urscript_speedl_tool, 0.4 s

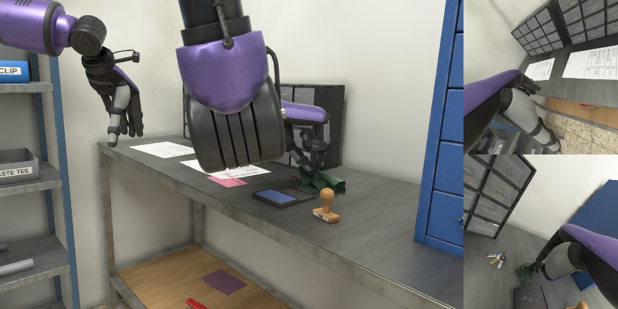R 240 249 989, 35 94 5, 93 -35 13, 0, tips 27 72 216, 29 97 218, 12 79 110, -17 75 98, -39 74 89. L -348 198 1160, 0 100 0, -11 0 -99, 168, tips 26 19 216, 37 -182 218, 7 -183 219, -22 -184 213, -49 -181 180. Camera 1207, 0 22 98, 100 -1 0

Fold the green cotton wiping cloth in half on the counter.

speedl(in_tool([-0.001, -0.004, -0.001, 0.02, -0.02, 0.01]), a=5) # right
rq_move(255) # right
set_thumb([0.000, 0.000, 0.000]) # right
set_index([0.000, 0.000, 0.000]) # right
set_middle([0.000, 0.000, 0.000]) # right
set_ring([0.000, 0.000, 0.000]) # right
set_little([0.000, 0.000, 0.000]) # right
speedl(in_tool([0.000, 0.000, 0.000, 0.00, 0.00, 0.00]), a=5) # left
rq_move(0) # left
set_thumb([0.000, 0.000, 0.000]) # left
set_index([0.000, 0.000, 0.000]) # left
set_middle([0.000, 0.000, 0.000]) # left
set_ring([0.000, 0.000, 0.000]) # left
set_little([0.000, 0.000, 0.000]) # left
